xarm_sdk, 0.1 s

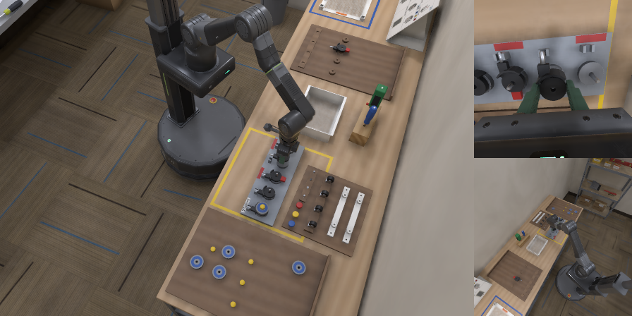R 675 -175 858, 0 0 -100, -28 96 0, 43. Base. Camera 1027 -906 2189, -32 39 -86, 77 64 0
arm.set_servo_cartesian([674.5, -175.2, 857.5, 179.9, -0.1, -164.0])
arm.set_gripper_position(331)
base.move(0.0, 0.0, 0.0)

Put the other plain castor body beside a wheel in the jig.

arm.set_servo_cartesian([674.4, -176.0, 854.7, 180.0, -0.1, -164.0])
arm.set_gripper_position(231)
base.move(0.1, -0.1, 0.0)
